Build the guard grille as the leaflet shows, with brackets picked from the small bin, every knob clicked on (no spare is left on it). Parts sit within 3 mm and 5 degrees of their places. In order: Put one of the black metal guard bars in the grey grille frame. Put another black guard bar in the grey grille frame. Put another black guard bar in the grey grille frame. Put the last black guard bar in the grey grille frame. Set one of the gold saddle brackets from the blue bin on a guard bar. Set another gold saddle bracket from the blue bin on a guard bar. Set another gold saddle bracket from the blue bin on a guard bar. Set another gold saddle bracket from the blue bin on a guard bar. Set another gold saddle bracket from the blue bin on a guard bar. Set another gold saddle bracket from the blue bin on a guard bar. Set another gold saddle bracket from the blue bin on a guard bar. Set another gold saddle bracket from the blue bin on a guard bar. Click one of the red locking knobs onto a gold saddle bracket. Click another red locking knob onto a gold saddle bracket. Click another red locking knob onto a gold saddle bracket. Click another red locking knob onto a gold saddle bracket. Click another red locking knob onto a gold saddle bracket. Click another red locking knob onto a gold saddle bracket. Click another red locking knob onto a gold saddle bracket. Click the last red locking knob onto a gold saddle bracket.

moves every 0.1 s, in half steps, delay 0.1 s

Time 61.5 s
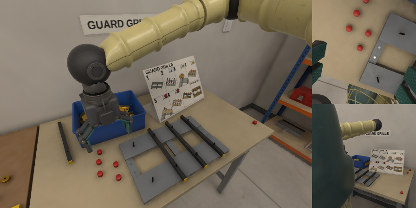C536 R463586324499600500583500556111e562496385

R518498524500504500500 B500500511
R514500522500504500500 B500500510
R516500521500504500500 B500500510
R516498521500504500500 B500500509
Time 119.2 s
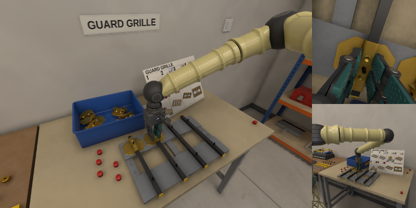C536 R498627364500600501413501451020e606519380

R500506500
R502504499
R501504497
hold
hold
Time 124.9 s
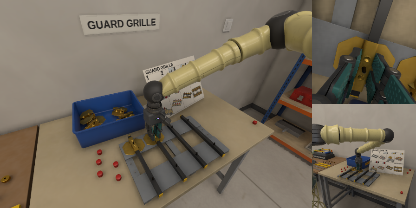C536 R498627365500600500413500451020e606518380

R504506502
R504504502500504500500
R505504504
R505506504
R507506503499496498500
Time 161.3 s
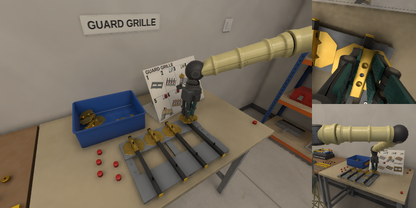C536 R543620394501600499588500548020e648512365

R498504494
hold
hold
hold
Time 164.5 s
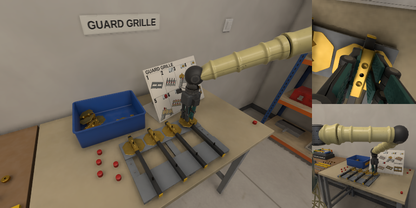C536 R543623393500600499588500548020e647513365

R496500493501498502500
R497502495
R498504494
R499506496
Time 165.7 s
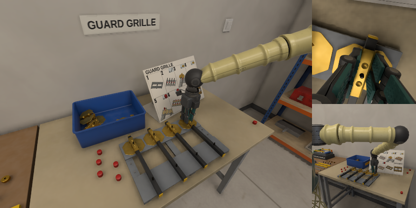C536 R542626393499600500587501549020e646513366

R499502496
R499502496
hold
hold
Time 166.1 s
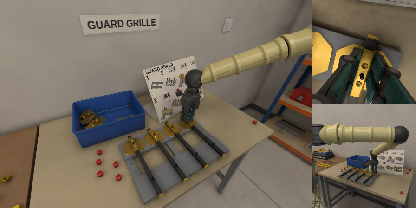C536 R542627393499600500587501549020e646513366

hold
R501500497499500498516
hold
hold
hold
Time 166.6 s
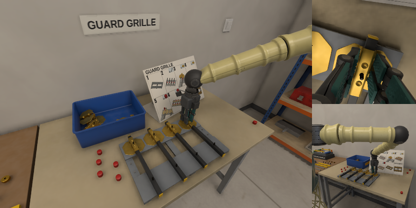C536 R543627392500600500587500549036e646513366

hold
hold
R501502497
hold
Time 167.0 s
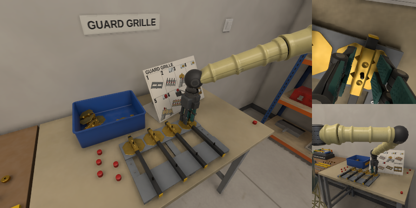C536 R543627392500600500587500549036e646513366

hold
R501504502
hold
hold
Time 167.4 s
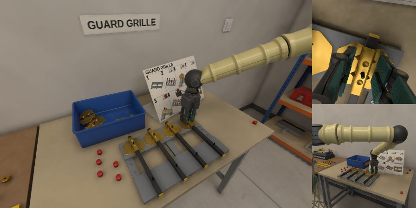C536 R543627392500600500587500549036e646513366

hold
R502492499
R499480498500500500505
R498458497
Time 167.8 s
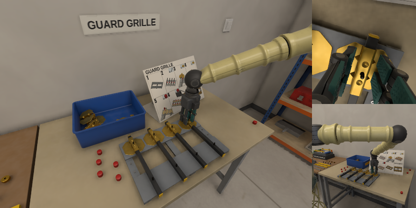C536 R543626392500600500587500549036e647513366

R495438496500502500508
R484424494
R468424488500502500513
R441432479500506500500
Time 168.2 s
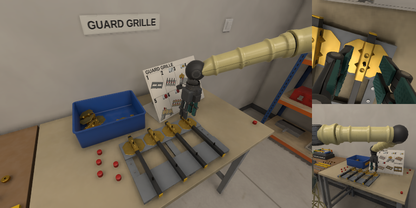C536 R540612391499600500588501548048e650513364

R419444472502508499514
R407446468502508499500
R403446466500508500515
R401448467500510500500
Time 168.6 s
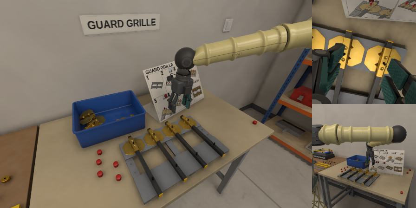C536 R521598385500600500591500542080e637513371

R401454469499510498512
R399462478500508500500
R397468486500508500507
R397474493498506501500
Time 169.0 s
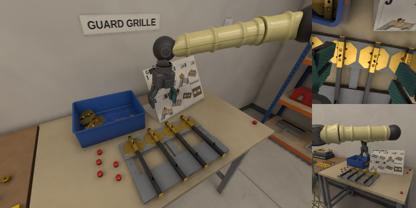C536 R502591380500600500593500537095e617510378

R396480499498506501505
R396490502501506502500e401496520
R397496503501506502505
R399498499500504500500
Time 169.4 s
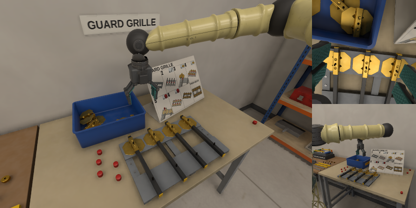C536 R476587380500600500595500532107e595508382

R400494497501504502504
R412494493501504502500
R428494492501504502500e432504499
R452494496
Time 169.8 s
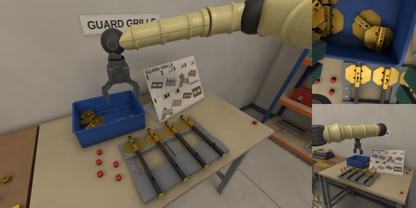C536 R457586380500600499596500528111e575507383

R472498501
R489500505
hold
hold
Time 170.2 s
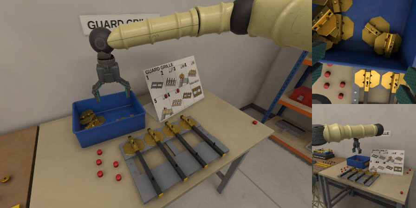C536 R453586380500600499596500528111e572507382

hold
hold
hold
R499498498
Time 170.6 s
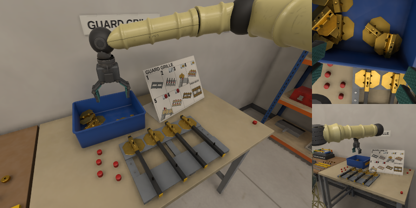C536 R453586380500600500596500528111e572507382

hold
R499496498
R499494498
hold
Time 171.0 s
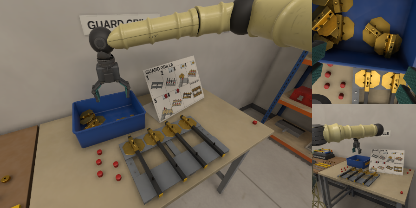C536 R453585380500600500596500528111e572507382

hold
R500500500500504500500
R501500502500508500496
R501504502500514500500
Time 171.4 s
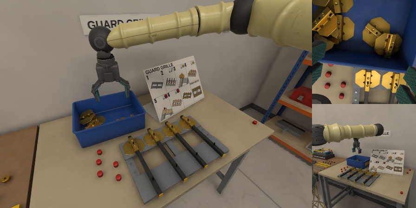C536 R453585380500600500597500526108e572507382

R501506504500520500494
R498508508500526500500
R497510509500532500494
R498510508502536499500
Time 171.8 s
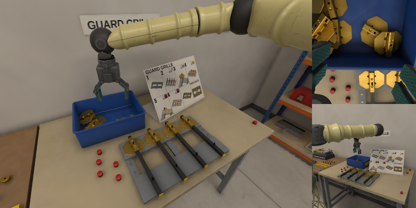C536 R453587382500600499600500506097e571508382

R498510508502538499494
R498510508500536500500
R498510508500536500493
R498510508500538500500
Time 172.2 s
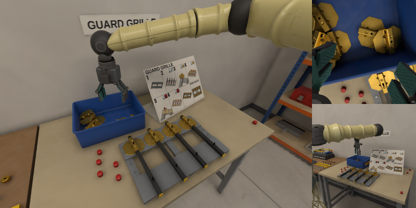C536 R452589384500600500598500482088e570508382

R498510508501538502494
R497510507501536502500
R497508507500536500494e498510501
R498508508500536500500
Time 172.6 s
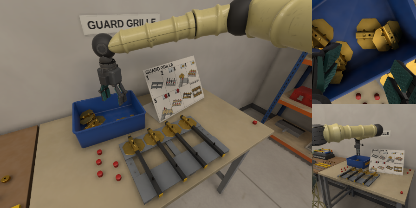C536 R452592386500600500589500455075e569509382

R498510508500536500494
R500510507500536500500
R499510506500538500495
R499510506500538500500
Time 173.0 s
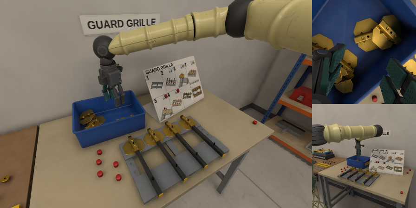C536 R452594388500600500571500429062e569510382

R500512507500536500494
R498510508500536500500
R497510507503536501494
R497510507503536501500
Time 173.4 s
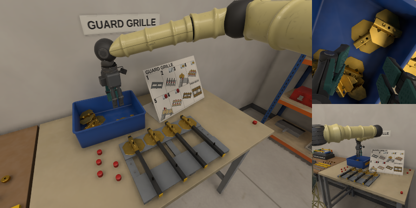C536 R451597390500600500551500414053e568510382

R497512507500538500494
R497514507500538500500e494510499
R499520506500536500496
R502528503500536500500
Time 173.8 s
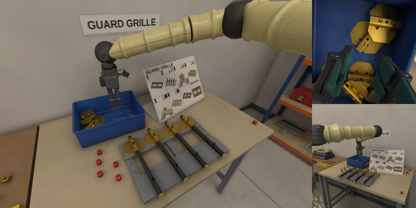C536 R451600392500600500525500403041e566512382

R503534501500538500496
R502540499501536502500
R500544500501532502500
R500548500500520500500
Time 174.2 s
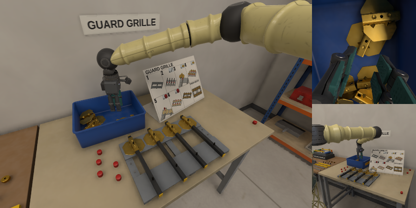C536 R451608392500600500498500400036e565514382

R500546500500508500500
R497532499
R499518498500500500503
hold
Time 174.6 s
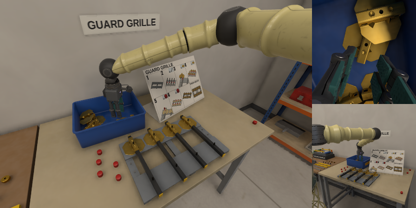C536 R451617393500600500491500400036e563517381

R500500500500500500496
R500498500
hold
hold
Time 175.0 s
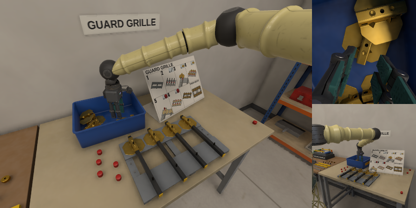C536 R451618393500600500491500400034e563517381

hold
R499500498
R499504498
R500508500501500502503
R500512500501500502503
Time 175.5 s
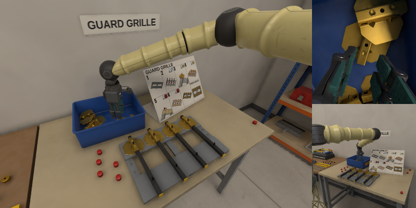C536 R451619393500600500491500400034e562517381

R502516499500500500503e497514499
R501520497500500500497
R501524497
R501524497
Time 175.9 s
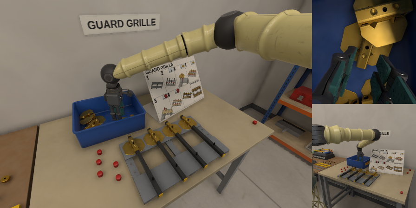C536 R451623393500600500491500400035e562519381

R501524497
R499522498502500499493
R500518500
R500512500
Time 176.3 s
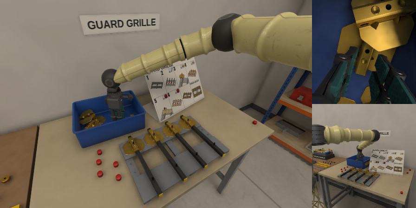C536 R451628393500600501491501400030e560521380

R500506500
R499504498
hold
hold
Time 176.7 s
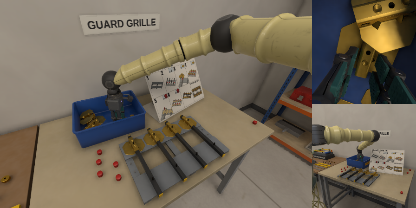C536 R451630393500600501491501400030e559522380

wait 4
R502500499
hold
hold
hold
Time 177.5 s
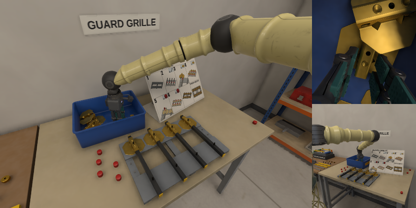C536 R451630393500600501491501400030e560522380

R500498500500500500470
hold
hold
hold
hold
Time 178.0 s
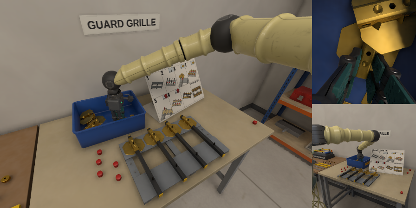C536 R451630393500600501491501400020e560522380

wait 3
R493496500
R485494503
R471494507
R459492510
R446490512
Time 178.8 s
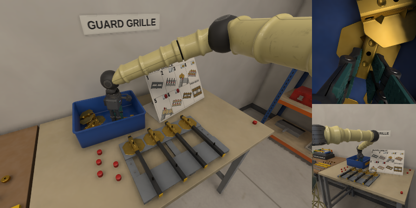C536 R447629394500600500491500400020e554522379

R441482512
R457458507
R478434503e496482501
R496420501501502502500
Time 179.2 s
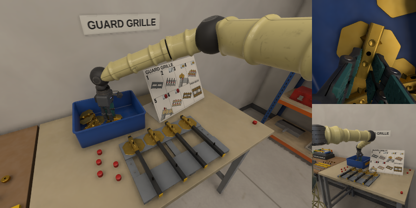C536 R436623397500600500491500400020e547520378

R502418499500506500500
R502418499499510498500
R499420498499512498500
R508428490500514500500
